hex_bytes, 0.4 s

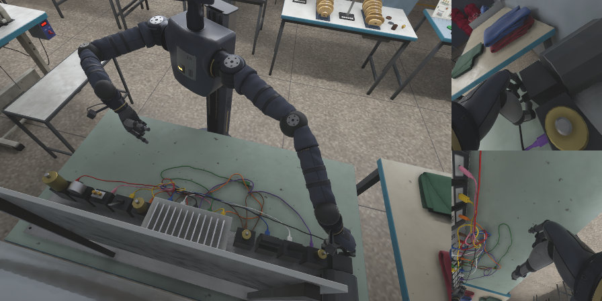R -290 713 557, 85 34 -41, -31 94 15, 71, tips 15 -12 123, 15 104 124, 6 43 74, -10 41 66, -22 40 59. L 439 832 140, -4 98 -18, -95 2 31, 14, tips 18 -26 107, 17 -67 108, 7 -44 65, -10 -42 57, -22 -41 51. Base. Camera 862, 4 82 57, 100 -5 0

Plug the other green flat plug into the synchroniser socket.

80080080080080080042D8008008008008008008008008008008008008008008007DE7FD6ED800800800DD68007EA7F080681280080080884C80280684C80380783D800800800
